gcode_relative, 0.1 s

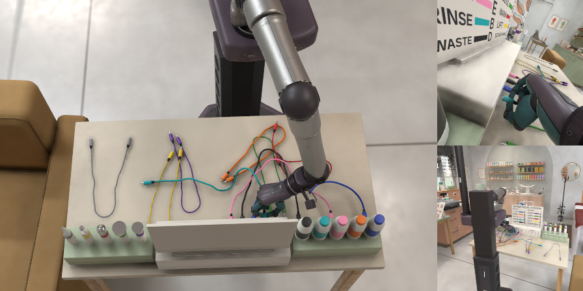R 525 -71 834, 29 -28 -92, -20 -95 23, 1, tips 17 35 106, 18 57 109, 7 45 62, -10 43 56, -22 42 51. Base. Camera 1097 -319 2581, -44 8 -90, 22 98 -1

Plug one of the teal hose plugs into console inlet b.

G91 G1 X1.0 Y-0.2 Z0.3 A0.0 B0.0 C0.0 S0.0
